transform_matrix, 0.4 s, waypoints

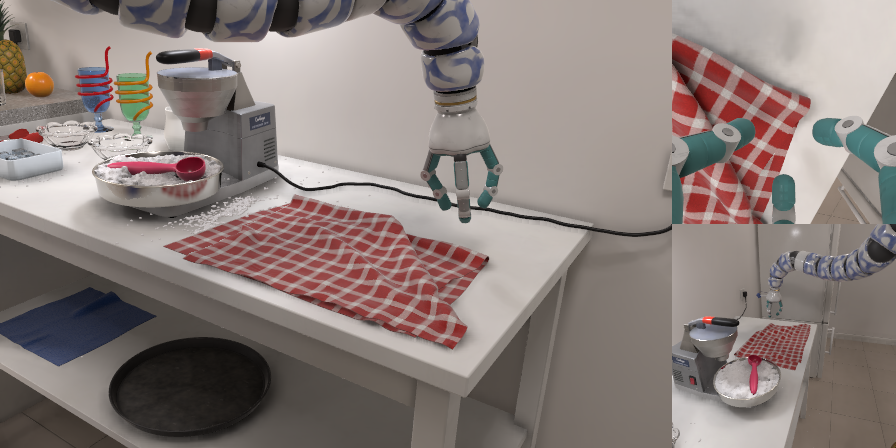R 716 -567 99, 16 -13 -98, -11 -99 11, 47, tips 0 -32 147, 27 16 147, -27 16 147. Camera -137 -893 406, 78 51 -36, 56 -83 3
matrix: 0.981 -0.108 0.160 0.716 -0.088 -0.988 -0.126 -0.567 0.171 0.110 -0.979 0.099; gripper: 0.047; thumb: 0.000 -0.032 0.147; index: 0.027 0.016 0.147; middle: -0.027 0.016 0.147

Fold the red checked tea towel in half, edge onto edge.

matrix: 0.901 -0.427 0.072 0.696 -0.424 -0.904 -0.052 -0.564 0.087 0.016 -0.996 0.067; index: 0.026 0.015 0.147
